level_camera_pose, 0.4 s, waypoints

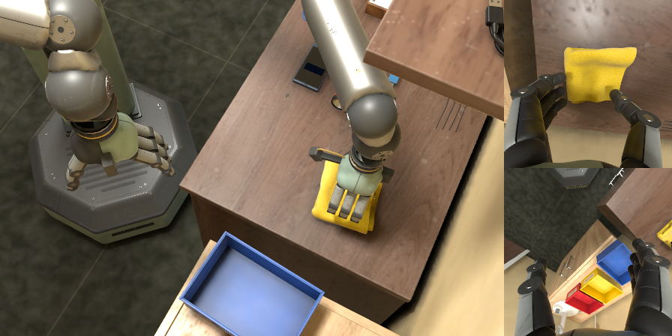R -207 826 380, 0 100 0, 96 0 29, 126, tips 0 -75 145, 23 74 147, 0 74 147, -23 74 147. L 191 1047 435, -2 100 0, 37 0 93, 67, tips 0 43 145, 23 -41 147, 0 -41 146, -23 -41 147. Camera 1927, 0 91 42, 100 0 0
R448706345500600500596500529126t500500500i500500500m500500500r500500500 L548762359498600500537500593067t500500500i500500500m500500500r500500500

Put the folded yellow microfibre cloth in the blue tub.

L549773363498600500532500595067
